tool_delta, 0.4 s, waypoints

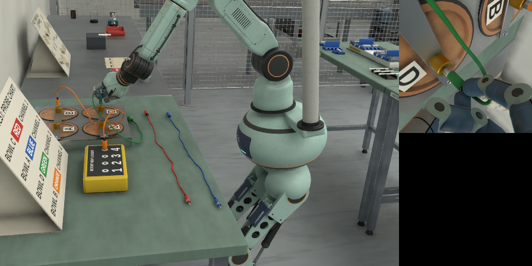R -331 588 1684, -61 62 49, -49 -78 38, 13, tips 0 28 101, 8 1 142, -8 1 142. Base. Camera 689, 2 39 92, 100 -5 0

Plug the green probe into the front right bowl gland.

R500499503500500500518t500500502i511507502m488507503 B500500500
